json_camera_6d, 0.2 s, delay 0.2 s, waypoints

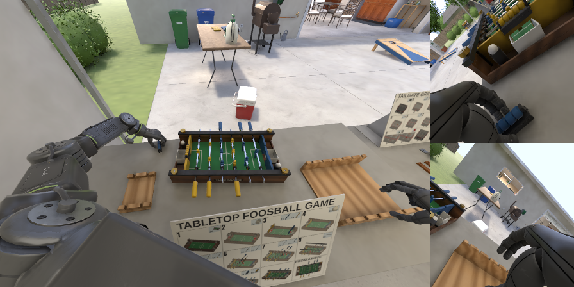R 473 156 385, 1 30 95, 2 -95 30, 46, tips 13 10 104, 20 68 105, 5 69 105, -8 34 55, -18 32 50. L -305 11 778, 0 67 75, -95 23 -21, 26, tips 13 -20 105, 20 -59 105, 6 -58 105, -8 -33 55, -17 -33 50. Base. Camera 610, 0 -66 -75
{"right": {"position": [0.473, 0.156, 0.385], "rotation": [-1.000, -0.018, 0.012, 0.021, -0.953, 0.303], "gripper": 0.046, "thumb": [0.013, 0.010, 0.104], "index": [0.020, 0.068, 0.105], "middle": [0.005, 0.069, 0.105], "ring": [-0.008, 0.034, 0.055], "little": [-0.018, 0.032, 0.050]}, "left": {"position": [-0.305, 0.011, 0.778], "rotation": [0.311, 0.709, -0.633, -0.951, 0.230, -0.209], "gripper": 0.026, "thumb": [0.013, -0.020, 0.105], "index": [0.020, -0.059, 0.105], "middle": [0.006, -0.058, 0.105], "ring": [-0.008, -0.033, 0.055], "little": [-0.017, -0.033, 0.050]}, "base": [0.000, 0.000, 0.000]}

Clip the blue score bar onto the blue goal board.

{"right": {"position": [0.473, 0.156, 0.385], "rotation": [-1.000, -0.017, 0.012, 0.020, -0.953, 0.302], "gripper": 0.047, "thumb": [0.013, 0.010, 0.104], "index": [0.020, 0.069, 0.105], "middle": [0.005, 0.069, 0.105], "ring": [-0.008, 0.034, 0.056], "little": [-0.017, 0.032, 0.050]}, "left": {"position": [-0.305, 0.011, 0.778], "rotation": [0.309, 0.710, -0.632, -0.951, 0.232, -0.204], "gripper": 0.004, "thumb": [0.014, -0.037, 0.100], "index": [0.019, -0.049, 0.104], "middle": [0.005, -0.047, 0.103], "ring": [-0.008, -0.034, 0.055], "little": [-0.018, -0.033, 0.050]}, "base": [0.000, 0.000, 0.000]}
